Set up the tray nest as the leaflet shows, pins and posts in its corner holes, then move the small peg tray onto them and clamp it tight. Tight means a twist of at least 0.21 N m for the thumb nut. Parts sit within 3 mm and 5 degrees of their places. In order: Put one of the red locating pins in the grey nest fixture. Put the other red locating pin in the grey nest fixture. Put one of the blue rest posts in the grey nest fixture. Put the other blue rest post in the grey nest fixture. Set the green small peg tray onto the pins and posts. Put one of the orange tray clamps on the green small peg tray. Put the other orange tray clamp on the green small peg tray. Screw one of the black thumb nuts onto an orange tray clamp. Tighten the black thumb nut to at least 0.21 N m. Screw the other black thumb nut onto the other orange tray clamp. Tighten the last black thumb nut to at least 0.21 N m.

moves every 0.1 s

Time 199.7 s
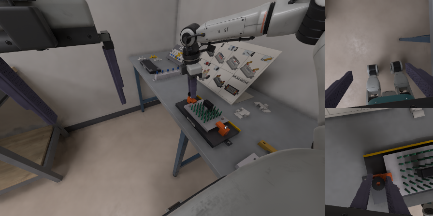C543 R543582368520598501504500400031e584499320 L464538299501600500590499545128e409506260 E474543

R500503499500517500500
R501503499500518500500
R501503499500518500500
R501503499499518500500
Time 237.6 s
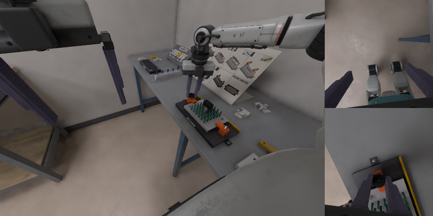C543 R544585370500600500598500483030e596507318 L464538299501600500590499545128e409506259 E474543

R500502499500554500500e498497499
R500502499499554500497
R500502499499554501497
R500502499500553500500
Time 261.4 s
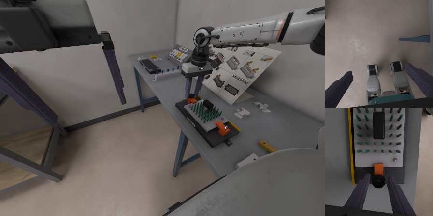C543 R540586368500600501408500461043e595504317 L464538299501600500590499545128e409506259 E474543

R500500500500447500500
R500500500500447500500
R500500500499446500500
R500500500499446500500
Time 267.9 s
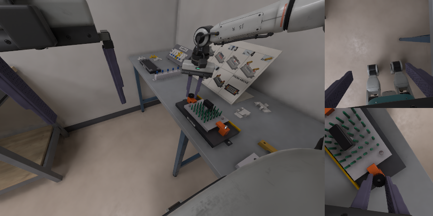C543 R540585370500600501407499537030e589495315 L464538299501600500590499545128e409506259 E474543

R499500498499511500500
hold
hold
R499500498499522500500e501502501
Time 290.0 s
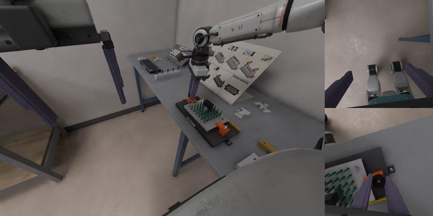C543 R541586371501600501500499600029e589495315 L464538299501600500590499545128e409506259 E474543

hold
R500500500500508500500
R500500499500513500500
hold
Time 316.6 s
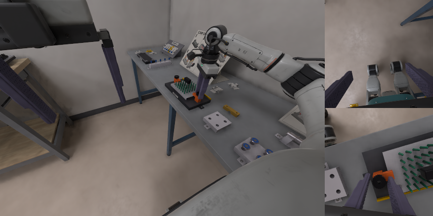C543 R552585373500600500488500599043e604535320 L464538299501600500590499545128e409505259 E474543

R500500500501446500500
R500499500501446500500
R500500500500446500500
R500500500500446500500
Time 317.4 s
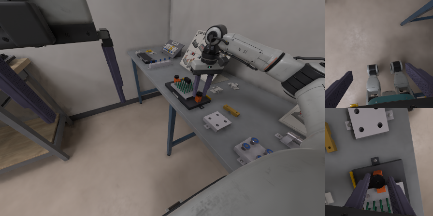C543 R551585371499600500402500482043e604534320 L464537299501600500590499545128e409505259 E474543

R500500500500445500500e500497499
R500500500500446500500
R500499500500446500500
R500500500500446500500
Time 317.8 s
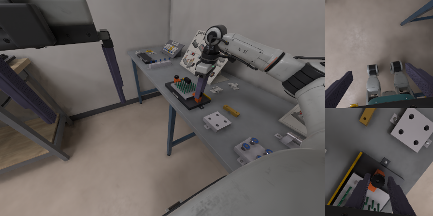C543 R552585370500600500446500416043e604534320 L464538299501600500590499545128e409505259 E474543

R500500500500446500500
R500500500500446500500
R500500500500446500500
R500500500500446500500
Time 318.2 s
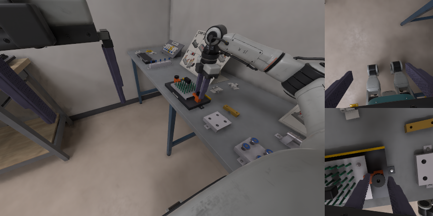C543 R553585370500600500524500403043e604534320 L464538299501600500590499545128e409505259 E474543

R501500500500446500500
R501500500499445500500e500497500 Le500501500
R500500500499445500500
R499499501500446500500
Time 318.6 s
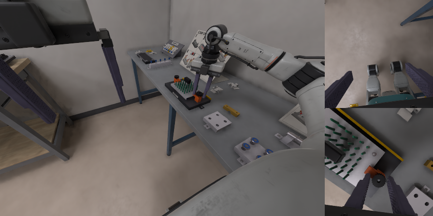C543 R554584371500600499588499452043e604534320 L464537299501600500590499545128e409505259 E474543

R500500500500446500500
R500500500500446500500
R500500500500446500500
R500500500501458500500
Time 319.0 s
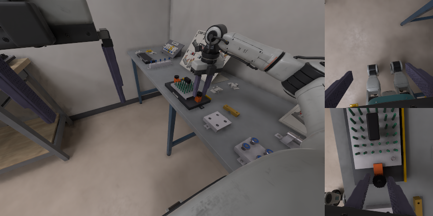C543 R554584372500600499595500531043e603534320 L464537299501600500590499545128e409505259 E474543

R500500500501480500500
R500500500500495500500
hold
R500500500500501500497
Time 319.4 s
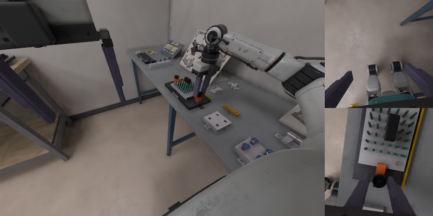C543 R554584373500600500588500548043e604534320 L464537299501600500590499545128e409505259 E474543

hold
R500500500500500500500
hold
R500500500
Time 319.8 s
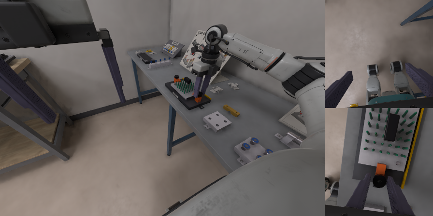C543 R554584373500600500588500547040e604534320 L464537299501600500590499545128e409505259 E474543

R500500500500500500497
hold
R500500500500500500497
hold
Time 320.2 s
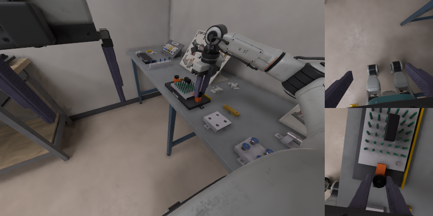C543 R554584373501600500588500547034e604534320 L464537299501600500590499545128e409505259 E474543

R500500500500500500497
hold
R499500500500500500497
hold
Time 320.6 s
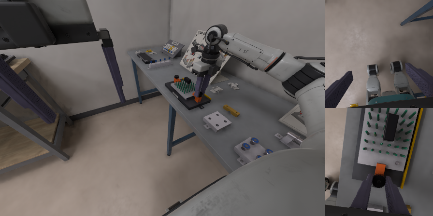C543 R554584373501600500588499547030e604534320 L464537299501600500590499545128e409505259 E474543

hold
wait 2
R499500499500522500500
R499500499500545500500e500496499
R499500499500554500500
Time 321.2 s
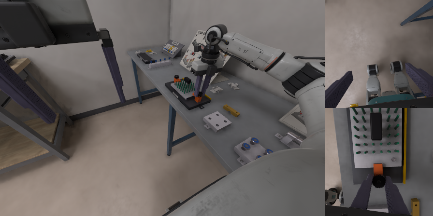C543 R554584372501600500599499517030e604533319 L464537299501600500590499545128e409505259 E474543

R499500499500555500500
R499500499500555501500
R499500499500555501500
R499500499500555500500
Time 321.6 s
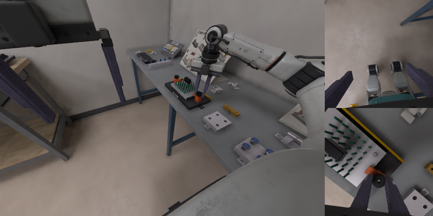C543 R554584371500600500579500439030e604534319 L464537299501600500590499545128e409505259 E474543

R499500499499555500500
R499500499500555501500
R499500499500554500500
R499500499500554500500
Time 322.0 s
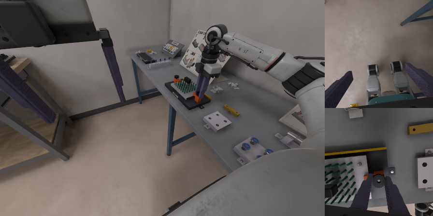C543 R553584370500600500510500401030e603534320 L464537299501600500590499545128e409505259 E474543

R499500499500555501500e501497499
R499500499500555501500
R500500498500555500500
R499500498499555500500
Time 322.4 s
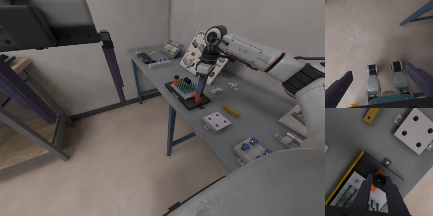C543 R552585370500600501434500425030e604534319 L464538299501600500590499545128e409505259 E474543

R499500498499554501500
R499500498500554500500
R499500498500555500500
R499500498500555500500
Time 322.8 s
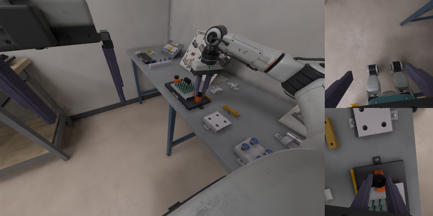C543 R551585371500600501400500497030e604535319 L464538299501600500590499545128e409505259 E474543

R499500498499555500500e500498500 Le500500499
R499500498499554501500
R499500498500554501500
R499500498500555500500
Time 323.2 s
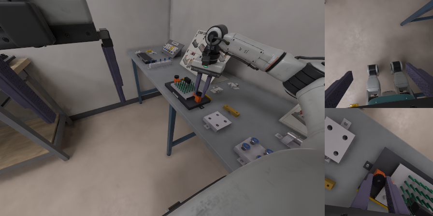C543 R551585373500600501429499570030e604534319 L464537299501600500590499545128e409505259 E474543

R499500498499555500500
R499500498499554500500
R499500499500554500500
R499500499500555501500e500498499
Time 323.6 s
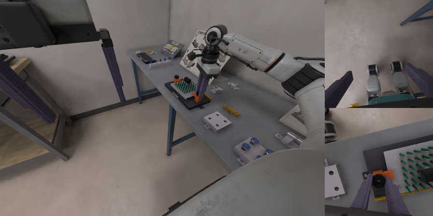C543 R552585373501600501503499600030e604535319 L464537299501600500590499545128e409505259 E474543

R499500499500551501500
R499500499499532500500
hold
hold
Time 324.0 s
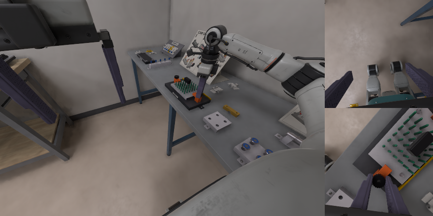C543 R553585373501600500550499587030e604534320 L464538299501600500590499545128e409505259 E474543

R499500499500500501500
hold
hold
R499500499500499500513
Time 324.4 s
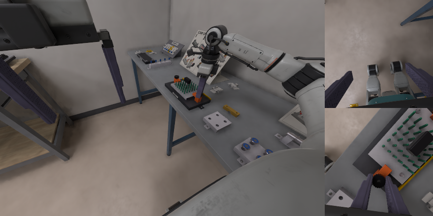C543 R553585373501600501550499586030e604534319 L464538299501600500590499545128e409505259 E474543

hold
hold
hold
R500500500500496500500
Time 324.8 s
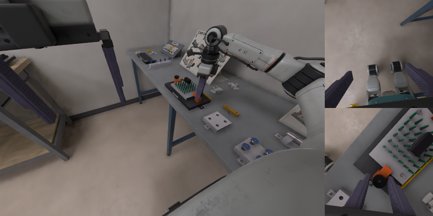C543 R553585373501600501549499587043e604534319 L464538299501600500590499545128e409505259 E474543

R500500500500477500500
R500500500500457500500
R500500500500448500500
R500500500500446500500
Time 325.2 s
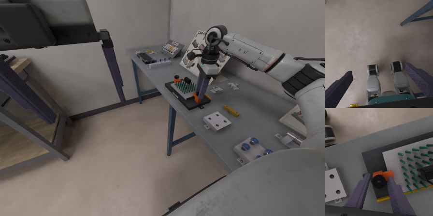C543 R552585373500600501488499599043e604535319 L464538299501600500590499545128e409505259 E474543

R500500500500446500500
R500500500500446500500
R500500500500446500500e500497500 Le501500500
R500499500500446500500
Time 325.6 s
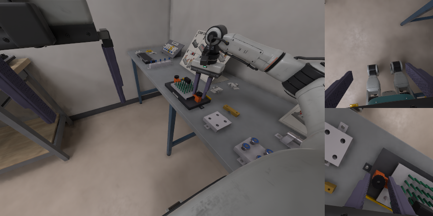C543 R551585372500600500420499559043e604534319 L464537299501600500590499545128e409505259 E474543

R501499500500446500500
R500500500500445500500
R500501500501445500500
R500500500501446500500
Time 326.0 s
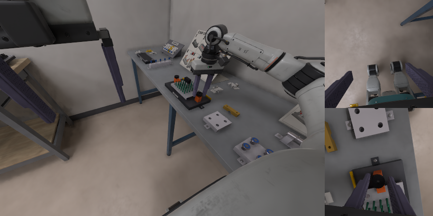C543 R551584371499600501402499481043e604534319 L464537299501600500590499545128e409505259 E474543

R500499500500446500500
R500500500500446500500
R500500500500446500500e499497500
R500500500500446500500
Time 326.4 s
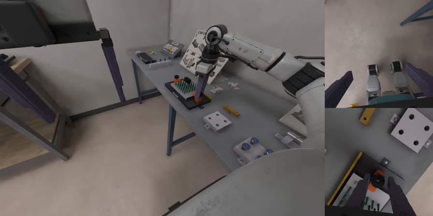C543 R552584370499600500446500416043e604534319 L464537299501600500590499545128e409505259 E474543

R500500500500446500500
R500500500500446500500
R500500500500446500500
R500500500500446500500
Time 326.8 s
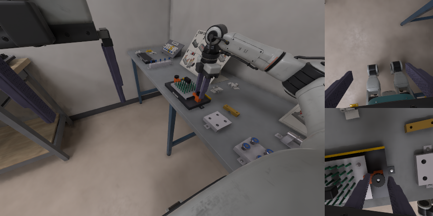C543 R553584370500600499524500403043e604534320 L464537299501600500590499545128e409505259 E474543

R500500500500446500500
R500500500500446500500
R500500500500446500500e499497500
R500500500500446500500
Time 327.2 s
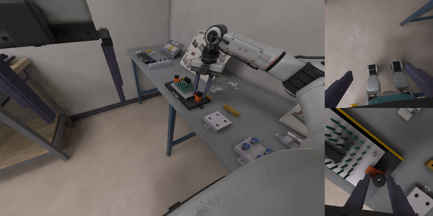C543 R554584371500600499587500451043e604534319 L464537299501600500590499545128e409505259 E474543

R501499500500446500500
R500499500500445500500
R500500500500446500500
R500500500500450499500
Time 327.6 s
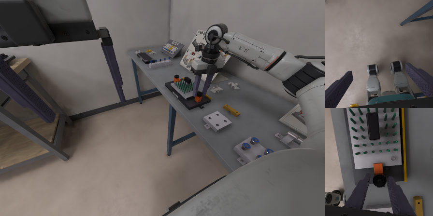C543 R554584372500600500595500530043e604534319 L464537299501600500590499545128e409505259 E474543

R500500500500468499500
hold
hold
R500500500500500500497
hold
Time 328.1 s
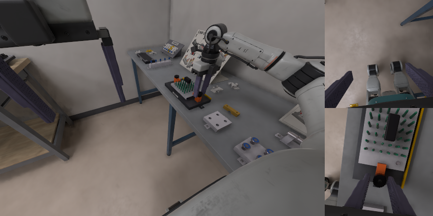C543 R554584372501600500588499548043e603534320 L464537299501600500590499545128e409505259 E474543

hold
R500500500500501500497
hold
R500500501500500500497
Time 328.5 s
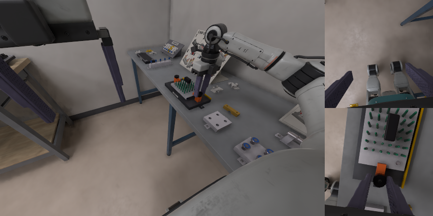C543 R554584372501600500588499547037e603534320 L464537299501600500590499545128e409505259 E474543

hold
R500500500500500500497
hold
R499500499500500501497
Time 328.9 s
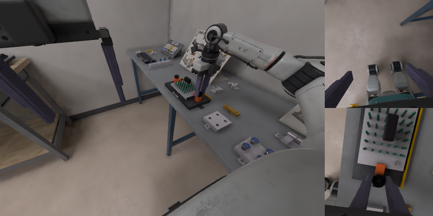C543 R554584373501600500588499547032e603534320 L464537299501600500590499545128e409505259 E474543

hold
hold
hold
hold
R499500499500522500500
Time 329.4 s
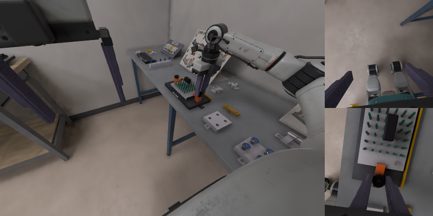C543 R554584373501600500590499543031e604534319 L464537299501600500590499545128e409505259 E474543

R499501499500545500500e500497500
R499501499500554500500
R499501499500555501500
R499501499499555501500
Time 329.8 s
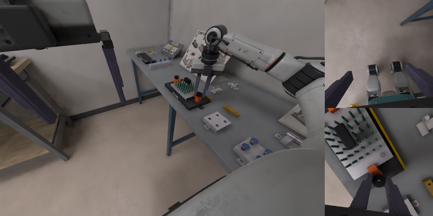C543 R554585371500600500594500466031e604534319 L464538299501600500590499545128e409505259 E474543

R499501499499555500500
R499501499500554500500
R499501499500554500500
R499501499500555501500
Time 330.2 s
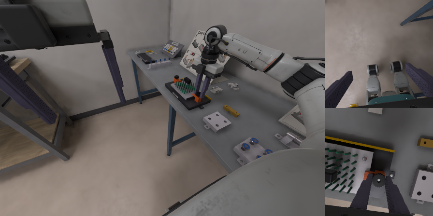C543 R553585370500600500539500408031e603535320 L464538299501600500590499545128e409505259 E474543

R500501499500555501500e501498499 Le500500499
R500500499500554500500
R502500499499554500497
R502500499499554500500
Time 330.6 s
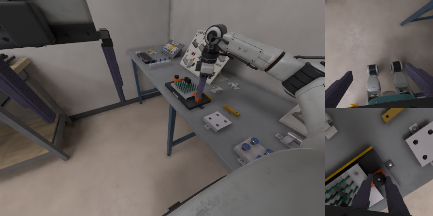C543 R552584370499600500460500408030e604534319 L464537299501600500590499545128e409505259 E474543

R502500498499555500500
R501500498500555500500
R500500498500554500500
R500500498499554500500e500498499
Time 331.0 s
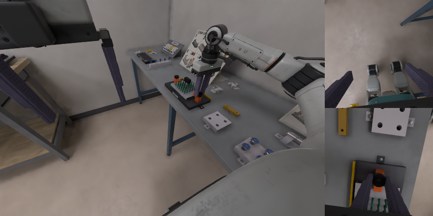C543 R551584371499600501406500467030e604534319 L464537299501600500590499545128e409505259 E474543

R500500497499554500500
R499500497499554500500
R499500497499554500500
R499500497499554501500
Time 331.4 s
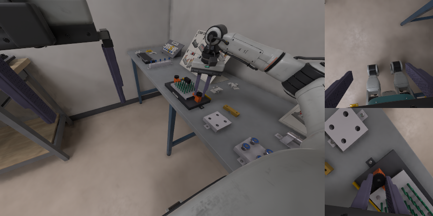C543 R551585373500600501411500546030e604534319 L464538299501600500590499545128e409505259 E474543

R498500497499554501500
R498500498499554500500
R498500498499554500500e499498499
R498500498500554501500
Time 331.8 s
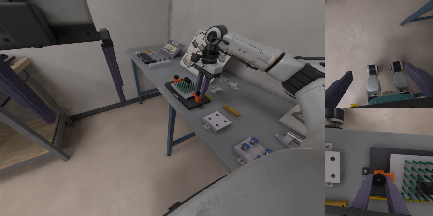C543 R552585373501600501473499596030e604534319 L464538299501600500590499545128e409505259 E474543

R498500498500554501500
R498500499500554500500
R498500499499550500500
R498500499500531501500
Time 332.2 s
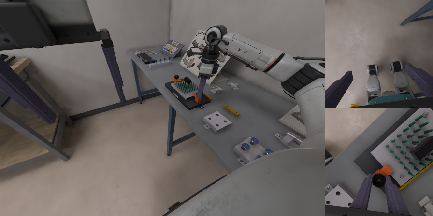C543 R554585373501600500546499589030e604535320 L464538299501600500590499545128e409505259 E474543

R498500500500511501500
hold
hold
R498500500500499501513
hold
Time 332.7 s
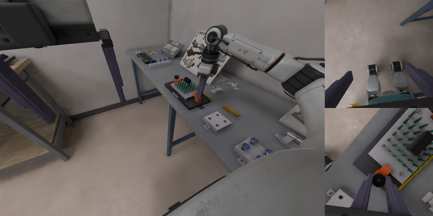C543 R554585373501600500550499587030e604535320 L464538299501600500590499545128e409505259 E474543

hold
hold
R500500500500496500500
R500500500500477500500
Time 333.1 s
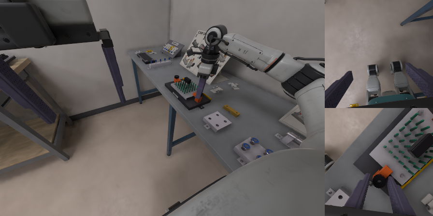C543 R553585373501600500544499590043e604535320 L464538299501600500590499545128e409505259 E474543

R500500500500457500500
R500500500500448500500e501497500 Le500501500
R500500500500446500500
R500499500500446500500
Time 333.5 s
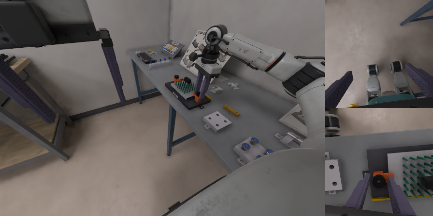C543 R552584373500600500468500595043e604534319 L464537299501600500590499545128e409505259 E474543

R500500500500446500500
R501500500500446500500
R501500500501446500500
R500500500501446500500
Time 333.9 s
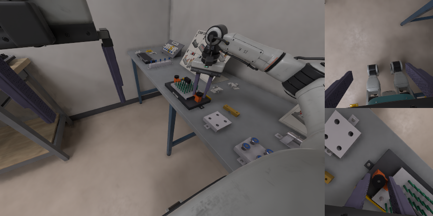C543 R551585372500600501409499542043e604534319 L464537299501600500590499545128e409505259 E474543

R500500500500446500500
R500500500500446500500e500497499
R500500500500445500500
R500499500500445500500
